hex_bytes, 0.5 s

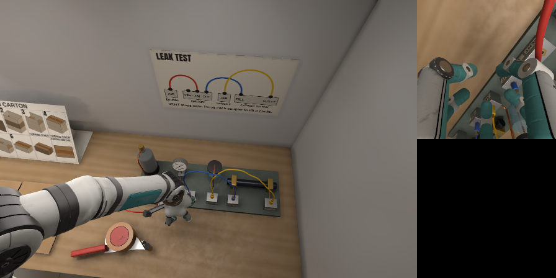R -110 903 250, 1 100 2, 47 -2 88, 53, tips 0 -34 147, 32 -11 146, 21 29 147, -20 27 147, -32 -10 147. Base. Camera 1069, 0 85 53, 100 0 0

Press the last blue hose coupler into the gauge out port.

77B6966E77F98017CE9DA8007B080084A7ED8018238348017D583F8017B37DE801800800800
